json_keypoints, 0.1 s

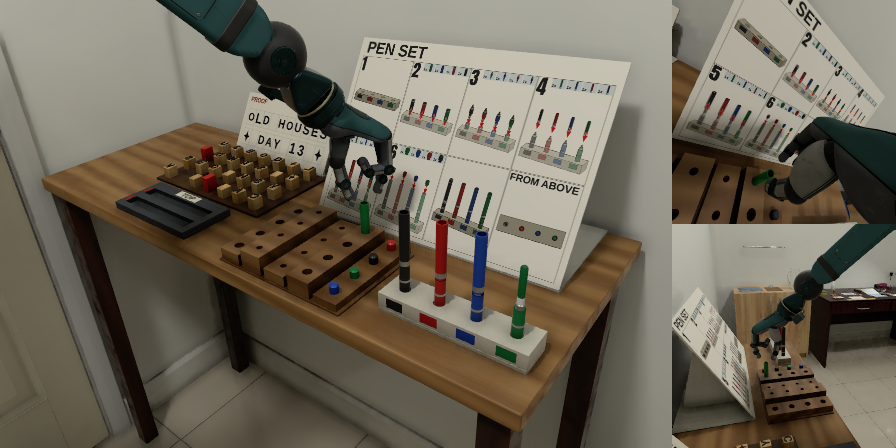R 690 -50 904, 0 0 -100, 99 -11 0, 17, tips 15 24 124, 15 69 126, 6 44 74. Camera 322 -692 1257, 39 78 -48, 88 -48 -7
{"arm": {"points": [690.4, -50.2, 1023.8, 671.9, -47.9, 903.8, 708.5, -51.8, 903.7], "thumb": [14.8, 24.5, 124.5], "index": [15.1, 68.9, 125.8], "middle": [6.2, 43.6, 74.4]}}

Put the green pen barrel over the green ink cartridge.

{"arm": {"points": [690.2, -49.8, 1019.7, 672.1, -48.0, 899.7, 708.5, -51.7, 899.7], "thumb": [14.9, 24.3, 124.5], "index": [14.7, 68.4, 125.8], "middle": [6.1, 43.7, 74.4]}}
